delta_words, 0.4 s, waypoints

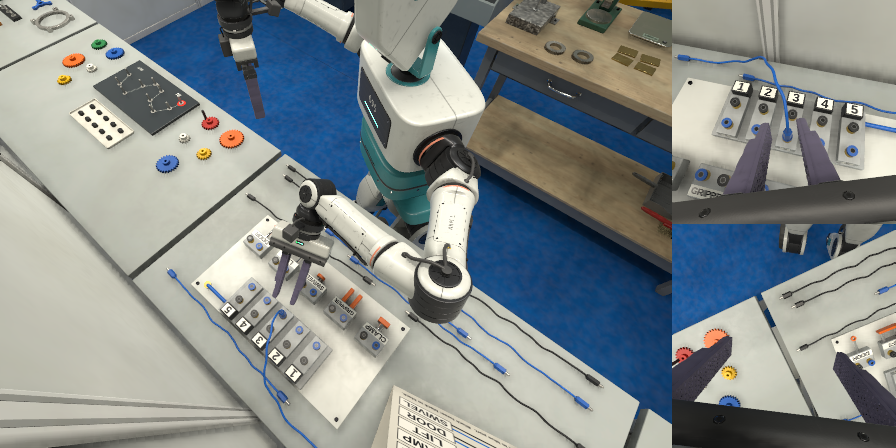R -206 591 713, 0 100 0, 29 0 -96, 128. L -114 764 243, -31 76 -57, -93 -10 36, 32. Base. Camera 1767, 0 87 49, 100 0 0

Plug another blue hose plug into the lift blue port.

L left 5 up 22 near 26 tipaway 4 ccw 15 tipleft 8 B500500500
